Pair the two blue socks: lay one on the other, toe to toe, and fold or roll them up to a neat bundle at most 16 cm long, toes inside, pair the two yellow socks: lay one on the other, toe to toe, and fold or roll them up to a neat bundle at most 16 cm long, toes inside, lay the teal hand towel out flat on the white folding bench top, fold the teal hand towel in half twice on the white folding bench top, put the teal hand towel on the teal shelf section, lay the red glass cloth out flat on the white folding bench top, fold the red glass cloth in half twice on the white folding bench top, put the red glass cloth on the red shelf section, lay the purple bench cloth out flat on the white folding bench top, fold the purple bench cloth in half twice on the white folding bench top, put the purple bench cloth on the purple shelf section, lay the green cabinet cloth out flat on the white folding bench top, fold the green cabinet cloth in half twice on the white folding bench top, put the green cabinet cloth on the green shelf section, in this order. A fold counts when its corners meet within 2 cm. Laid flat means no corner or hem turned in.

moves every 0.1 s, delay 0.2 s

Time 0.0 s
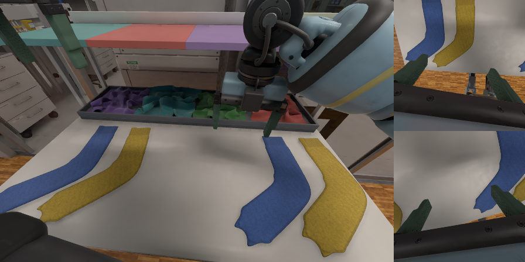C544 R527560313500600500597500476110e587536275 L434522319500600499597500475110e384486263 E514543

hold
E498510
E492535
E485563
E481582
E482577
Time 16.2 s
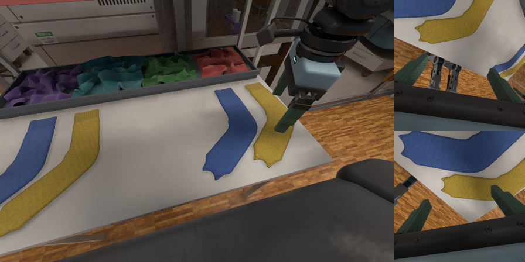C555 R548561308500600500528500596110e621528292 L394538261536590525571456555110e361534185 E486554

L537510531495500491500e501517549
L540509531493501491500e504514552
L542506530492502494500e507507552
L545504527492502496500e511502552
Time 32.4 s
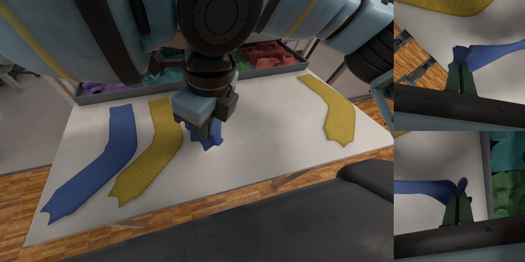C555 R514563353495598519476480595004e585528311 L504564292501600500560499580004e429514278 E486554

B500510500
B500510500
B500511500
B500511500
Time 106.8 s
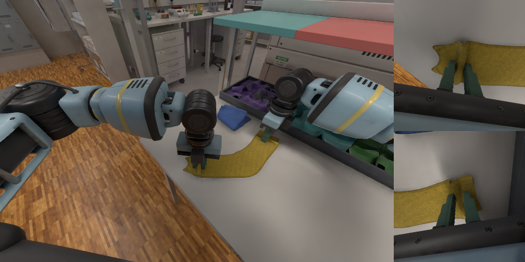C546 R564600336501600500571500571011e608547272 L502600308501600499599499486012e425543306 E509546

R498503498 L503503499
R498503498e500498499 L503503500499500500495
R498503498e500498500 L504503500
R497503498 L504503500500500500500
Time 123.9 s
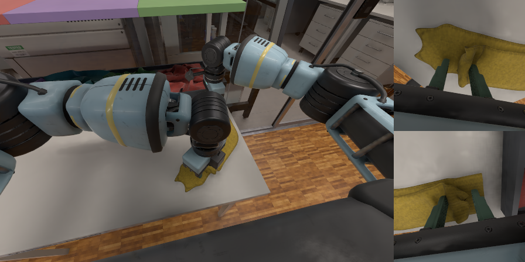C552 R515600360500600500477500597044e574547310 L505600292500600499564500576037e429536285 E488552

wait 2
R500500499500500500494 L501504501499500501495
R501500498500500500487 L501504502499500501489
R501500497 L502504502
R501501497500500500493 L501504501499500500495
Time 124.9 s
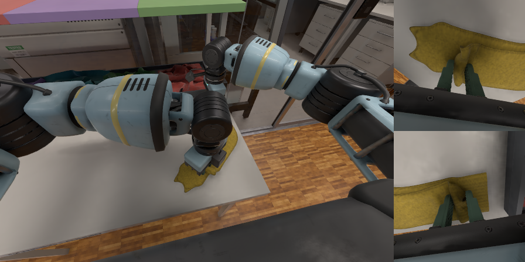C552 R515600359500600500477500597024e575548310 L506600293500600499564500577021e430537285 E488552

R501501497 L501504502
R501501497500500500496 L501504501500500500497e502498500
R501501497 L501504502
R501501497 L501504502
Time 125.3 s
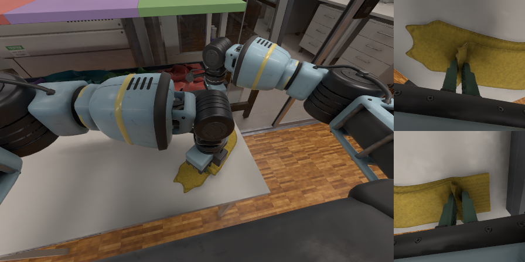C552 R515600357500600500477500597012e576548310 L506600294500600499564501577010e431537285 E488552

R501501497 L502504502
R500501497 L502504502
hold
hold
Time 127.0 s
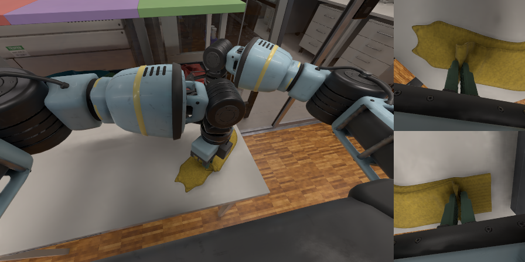C552 R516601356500600500477500597007e578548309 L507597295492599489564514576006e438535286 E488552

L500486501492500507500
L501488500493500507500
L501491500495500505500
L500494500496500503500
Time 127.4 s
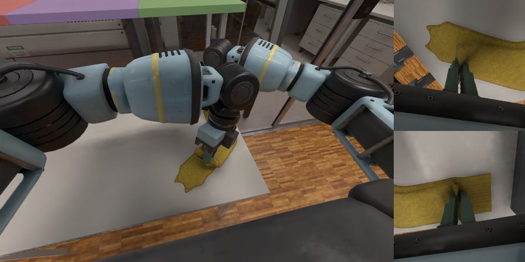C552 R516601356500600500477500597007e578548309 L508591295482595476561530573006e445533286 E488552

hold
hold
hold
hold
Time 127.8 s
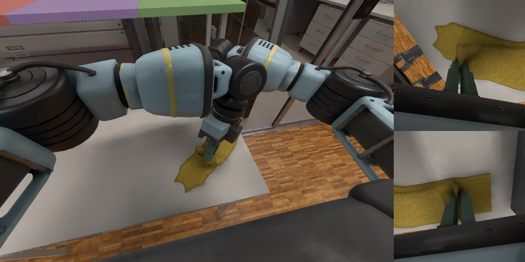C552 R516601356500600500477500597007e578548309 L508588295477593470559538571006e449533285 E488552

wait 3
Re500504501 L499505500500500500497
L498510498
L497512498
R500500500 L497510498501500500514
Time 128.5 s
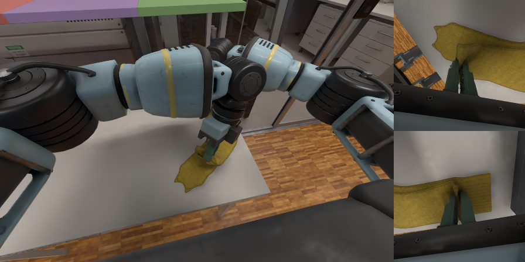C552 R516600355500600500477500597007e578547309 L508588295477593470559538571005e449532285 E488552

L499508498500500500504
L500503500500500500500
L500500501500500500497
L500500500500500500506
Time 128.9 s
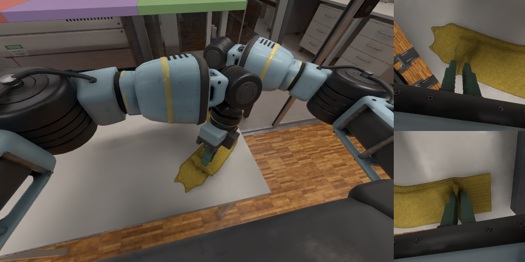C552 R516599355500600500477500597007e578548309 L507592294477593471559537571007e447535285 E488552

L500500500
L500500500
L499500499
L498500498
L496501496
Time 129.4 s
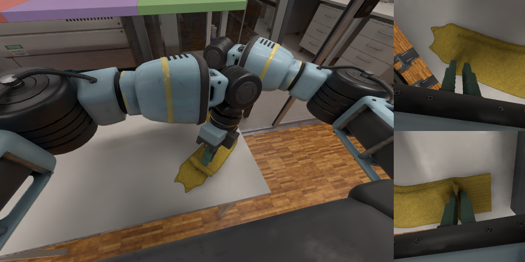C552 R516599355500600500477500597007e578548309 L507592294477593471559537571013e447535285 E488552

L495502494
L495502494
L495501494
L496501495
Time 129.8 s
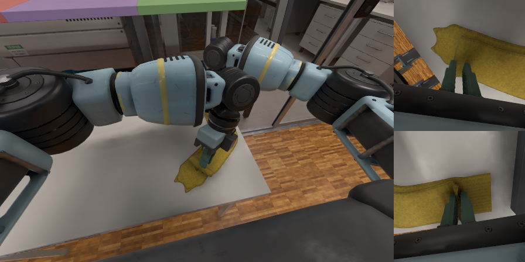C552 R516599355500600500477500597007e578548309 L505592292477593471559537571013e445535285 E488552

L498501497
L499501499
hold
hold
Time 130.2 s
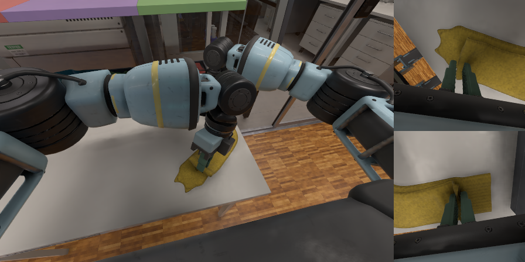C552 R516599355500600500477500597007e578548309 L504593290477593471559537571013e443535286 E488552

hold
L499500500502500499503
L498501500504501497505
L497502501506501494500
L496502502509501492500
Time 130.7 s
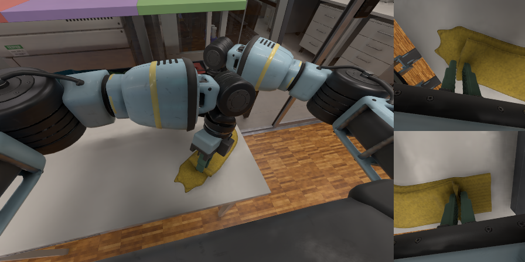C552 R516599355500600500477500597007e578548309 L503593290478594473560535572018e442535286 E488552

L496503501510500491500
L496503501511500491505
L496504501511501491500
L496504501510501492500
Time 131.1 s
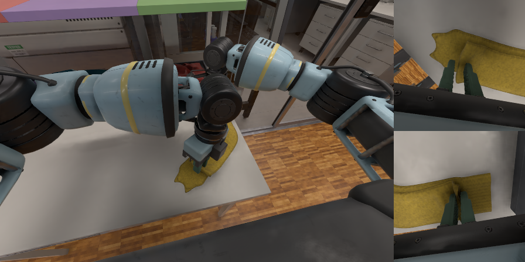C552 R516599355500600500477500597007e578548309 L502594291489598485564518575023e434535285 E488552

L497504500507501494500
L498504500504500496500
L499504501502500498500
L499505501501500499505
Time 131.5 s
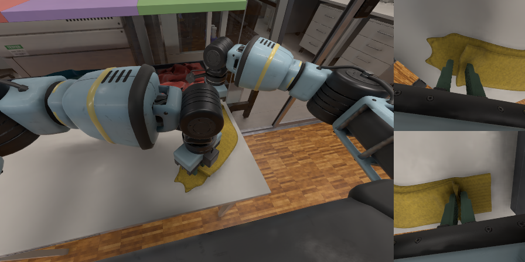C552 R516599355500600500477500597007e578548309 L500596291499600499566502575023e425535284 E488552

L500506500
L500507500
L500505500500500500497
L500504500
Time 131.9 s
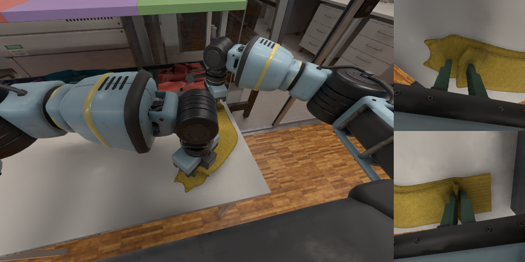C552 R516599355500600500477500597007e578548309 L500598291501600500566500575028e424536284 E488552

hold
hold
hold
hold
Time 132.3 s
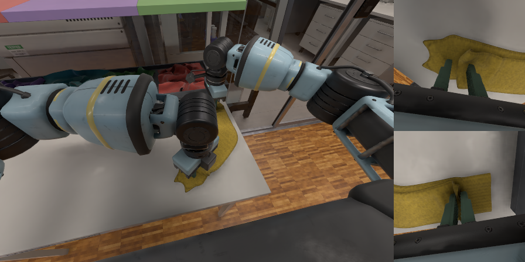C552 R516599355500600500477500597007e578548309 L500599291501600500566499575026e424537284 E488552

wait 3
L500502501499500500495
L501503502499500500490
hold
L501502501500500501495
L502502502
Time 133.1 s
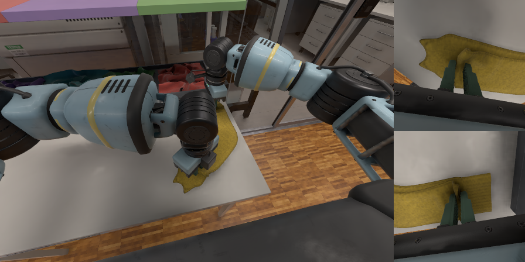C552 R516599355500600500477500597007e578548309 L500599292501600500566499575015e424537284 E488552

L502502502500500500497
L502502502
L501503502500500500495
L502502502
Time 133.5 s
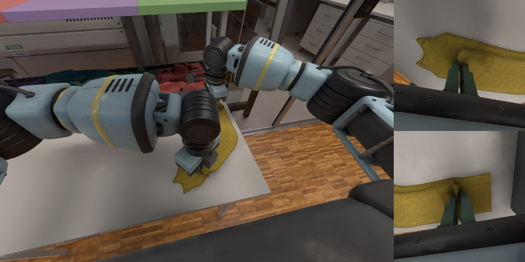C552 R516599355500600500477500597007e578548309 L501599292501600500566499575005e425537284 E488552

hold
hold
hold
L500502501
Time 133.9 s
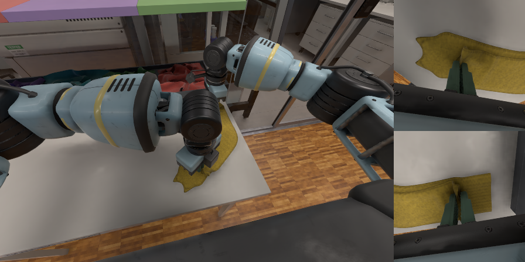C552 R516599355500600500477500597007e578548309 L502599293501600500566499575003e425537284 E488552

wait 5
L500499500498500501500
L500496501497500502500e506494501
L501490501496500504500
L501485501494500506500
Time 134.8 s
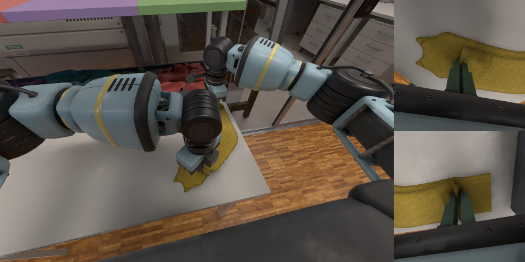C552 R516599355500600500477500597007e578548309 L502599293500600499566500575003e426537284 E488552

L502481501493501506500
L501480502492500506500
L501481502492500507500
L501483501493500506500
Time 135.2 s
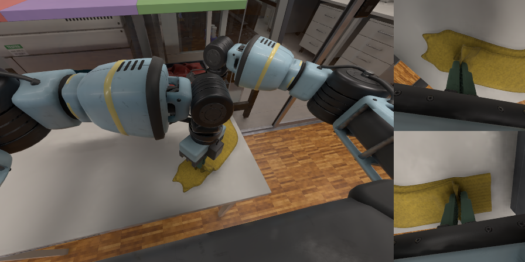C552 R516599355500600500477500597007e578547309 L502593293493599491566511575003e431533285 E488552

L501487501495500504500
L500491500497500503500
L500496500
hold
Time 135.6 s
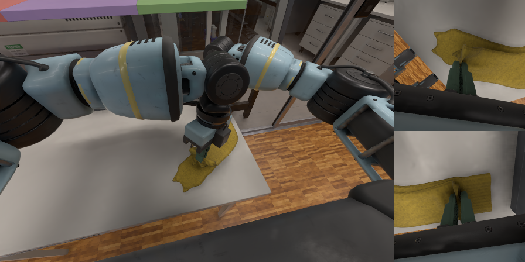C552 R516599355500600500477500597007e578548309 L502585294485597481564524573003e436530285 E488552

hold
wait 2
L500502500
L500505500
L500509500
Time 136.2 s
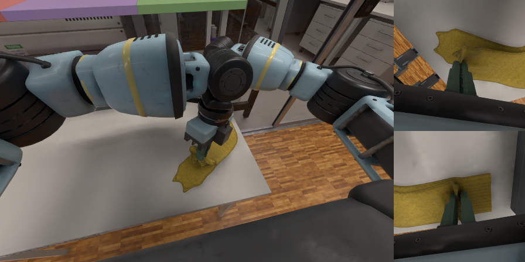C552 R516599355500600500477500597007e578548309 L502584294484597480564525573003e438530285 E488552

L500512500
L500512500
L500511501
L501509502
